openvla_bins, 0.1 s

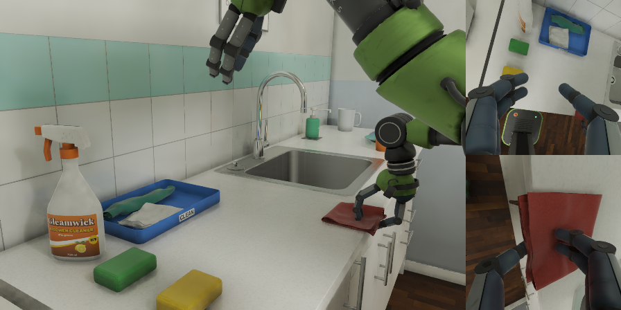R 342 163 926, -40 82 42, -78 -54 31, 28, tips 0 -20 143, 12 25 145, -12 24 145. L -3 -138 574, -33 77 55, 41 -41 82, 44, tips 0 31 145, 12 -30 147, -12 -30 147. Base. Camera 381, 1 -97 -24

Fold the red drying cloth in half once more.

128 128 128 128 128 128 32 128 128 128 128 128 128 128 128 128 128 128 128 128 128 128 90 128 128 128 128 128 128 128 128 128 128 128 128
